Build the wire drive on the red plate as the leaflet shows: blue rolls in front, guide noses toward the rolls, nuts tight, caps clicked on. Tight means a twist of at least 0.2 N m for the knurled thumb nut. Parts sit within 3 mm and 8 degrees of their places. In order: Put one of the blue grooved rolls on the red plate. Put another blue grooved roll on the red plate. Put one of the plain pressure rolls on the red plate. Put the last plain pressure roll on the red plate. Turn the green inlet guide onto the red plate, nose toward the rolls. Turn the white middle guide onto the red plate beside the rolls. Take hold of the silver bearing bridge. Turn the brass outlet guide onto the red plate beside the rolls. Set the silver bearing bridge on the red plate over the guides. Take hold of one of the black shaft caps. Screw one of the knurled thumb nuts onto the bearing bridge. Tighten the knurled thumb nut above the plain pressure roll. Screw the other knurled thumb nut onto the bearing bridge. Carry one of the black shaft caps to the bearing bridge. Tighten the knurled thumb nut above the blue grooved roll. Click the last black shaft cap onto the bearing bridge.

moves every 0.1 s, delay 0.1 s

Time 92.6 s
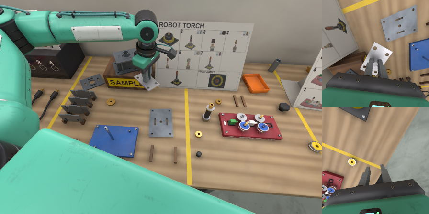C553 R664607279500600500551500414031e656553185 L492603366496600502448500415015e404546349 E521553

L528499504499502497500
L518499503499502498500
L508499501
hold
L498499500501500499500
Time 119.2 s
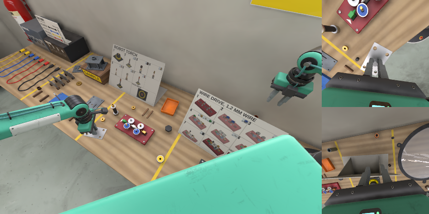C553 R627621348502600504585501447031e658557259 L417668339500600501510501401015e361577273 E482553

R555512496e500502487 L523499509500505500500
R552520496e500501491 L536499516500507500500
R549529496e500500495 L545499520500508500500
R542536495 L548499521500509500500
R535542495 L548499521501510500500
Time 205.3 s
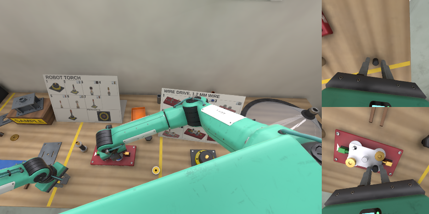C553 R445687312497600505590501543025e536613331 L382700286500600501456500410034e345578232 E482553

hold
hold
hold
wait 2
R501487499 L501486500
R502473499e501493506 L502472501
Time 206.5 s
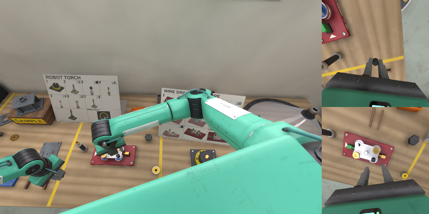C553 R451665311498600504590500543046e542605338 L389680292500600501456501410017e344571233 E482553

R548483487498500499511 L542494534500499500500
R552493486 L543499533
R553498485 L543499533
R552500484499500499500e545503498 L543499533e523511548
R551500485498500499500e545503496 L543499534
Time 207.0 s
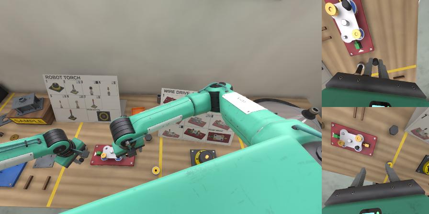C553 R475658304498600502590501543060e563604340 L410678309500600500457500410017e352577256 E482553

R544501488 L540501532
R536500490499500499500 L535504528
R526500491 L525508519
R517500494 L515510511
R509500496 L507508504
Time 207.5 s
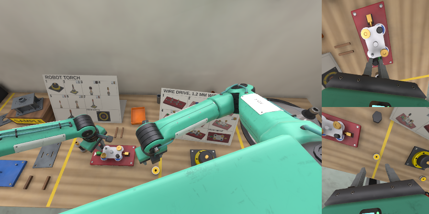C553 R493658298499600500590501543060e578604338 L427680323500600500457500410017e363583271 E482553

R503499498 L502504500
hold
hold
hold
hold
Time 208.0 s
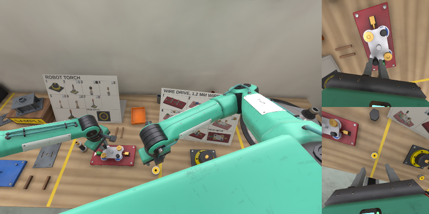C553 R495658298500600500590501543060e579604338 L428682324500600501457501410017e363584272 E482553

hold
R500500499 L500499499
R499500499
hold
L500500499
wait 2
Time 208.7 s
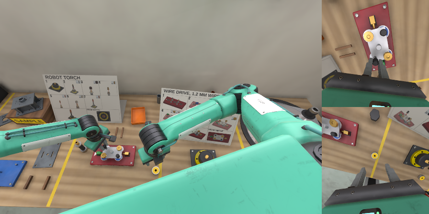C553 R494658298500600500590500543060e578604338 L428682324500600501457501410017e363584272 E482553

L501500500
L501501500
L501502500
hold
L500500499
hold
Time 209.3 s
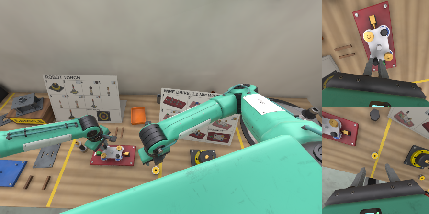C553 R494658298500600500590501543060e578604338 L428683324500600501457501410017e364584272 E482553

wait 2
L501500499
hold
L502502499
L503505498
L502508498
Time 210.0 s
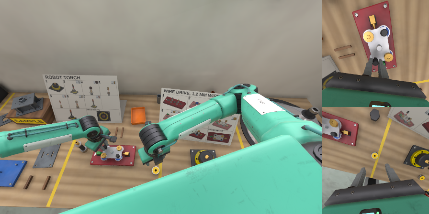C553 R494658298500600500590500543060e578604338 L429684324500600500457501410017e364585272 E482553

L501509499
L501509499
L501508499
L501508499
R501500500 L501508499
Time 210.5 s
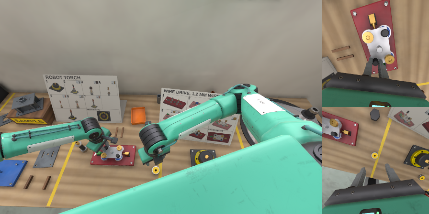C553 R494659299499600500590500543060e578604339 L429687324500600501457501410018e365587273 E482553

hold
hold
L501501499
L501498499
L501497499
hold
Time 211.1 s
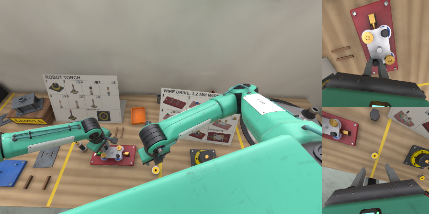C553 R494658298500600500590500543060e579604338 L429687324500600500457500410017e365587272 E482553

hold
L501497499500500501510
L501497499500500501508
hold
L500499499
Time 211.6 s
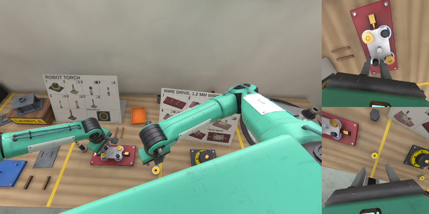C553 R494658298499600500590501543060e578604338 L429687324499600501457500410025e365587272 E482553

hold
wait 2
L501485499
L500469499500499500512e493482500
L498455498e488474497
L495449494500500500521e485472492
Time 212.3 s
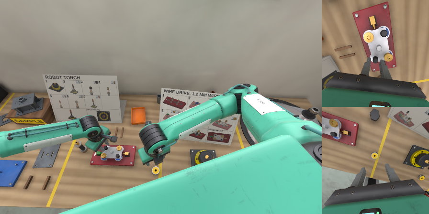C553 R494659298499600500590501543060e579604338 L428679324499600501458500409037e362580271 E482553

L486450487e480473482
L477457481500500499503e477474473
L471475476
L469490474499500500500
L474499478
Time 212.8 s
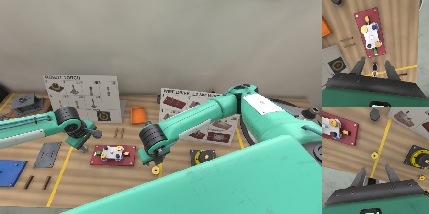C553 R494659298499600500590501543060e579604338 L418659315500600501457501410060e351569257 E482553

L482499485
L491500492
L497500496
hold
hold
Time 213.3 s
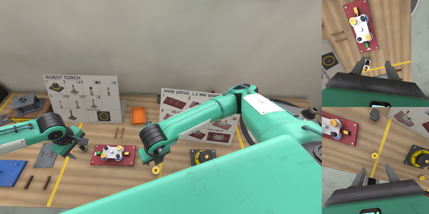C553 R494659298500600500590500543060e579604338 L411659310500600500457500410060e348568251 E482553

hold
hold
hold
hold
hold
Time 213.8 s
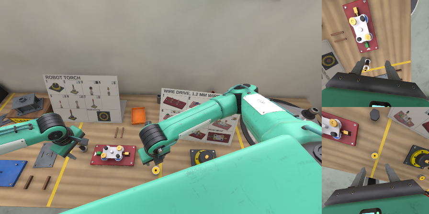C553 R494659298500600500590500543060e579604338 L411659310500600500457500410060e348568251 E482553

hold
hold
hold
hold
hold
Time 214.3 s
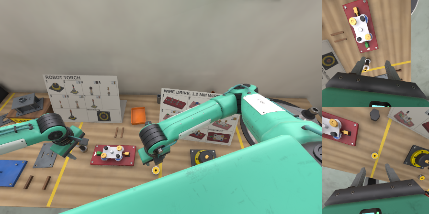C553 R494659298500600500590500543060e579604338 L411659310500600500457500410060e348568251 E482553

done
